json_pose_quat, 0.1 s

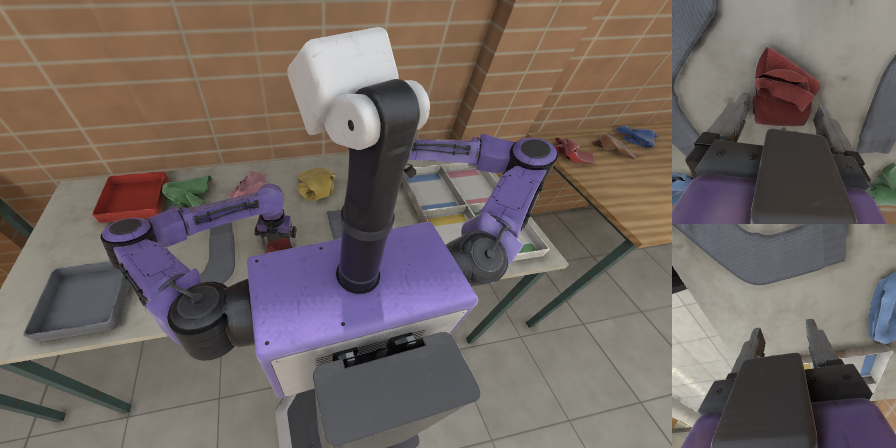R 436 -202 974, 0 0 -100, 100 -9 0, 60. L 443 112 849, 0 0 -100, 32 95 0, 94. Base. Camera -184 112 1667, 62 -19 -76, -26 -96 3
{"right": {"position": [0.436, -0.202, 0.974], "rotation": [0.002, -0.738, -0.675, 0.000], "gripper": 0.060}, "left": {"position": [0.443, 0.112, 0.849], "rotation": [0.001, -0.162, -0.987, 0.002], "gripper": 0.094}, "base": [0.000, 0.000, 0.000]}

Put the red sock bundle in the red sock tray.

{"left": {"position": [0.442, 0.112, 0.824], "rotation": [-0.001, -0.162, -0.987, 0.003]}}
